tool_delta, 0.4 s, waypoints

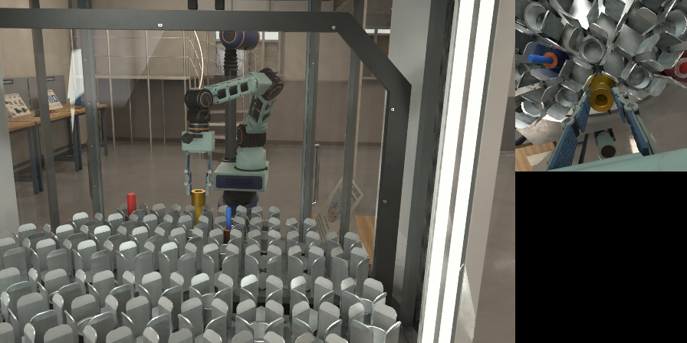R -182 389 1379, -1 100 -8, -100 -1 4, 45. Base. Camera 779, 0 23 97, 100 -2 0

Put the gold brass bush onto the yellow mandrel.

R496500546500500500491 B500500500
